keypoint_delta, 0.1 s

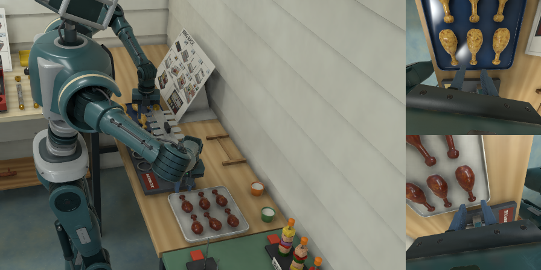R 35 1147 1359, -7 98 16, -95 -1 -31, 34. L -136 1135 1787, -1 100 5, 100 1 10, 34. Base. Camera 1209, 5 56 83, 100 -9 0

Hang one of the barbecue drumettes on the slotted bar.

R500500500 L498513501499500510502500492 B500500500
